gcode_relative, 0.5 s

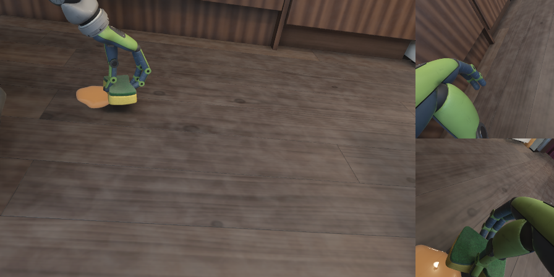R 557 -109 57, 0 -1 -100, 92 -40 0, 45, tips 15 10 146, 23 70 144, 6 70 144. L 713 1 280, 0 0 -100, -100 0 0, 118, tips 15 27 141, 23 -110 144, 6 -110 144. Camera 117 -732 452, 65 49 -58, 67 -73 13

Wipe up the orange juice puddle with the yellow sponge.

T1 G91 G1 X1.6 Y10.4 Z-8.8 A0.2 B-0.3 C0.0 S28.8
T1 M100 (thumb) -0.9 -5.3 0.1
T1 M100 (index) 0.4 2.4 1.1
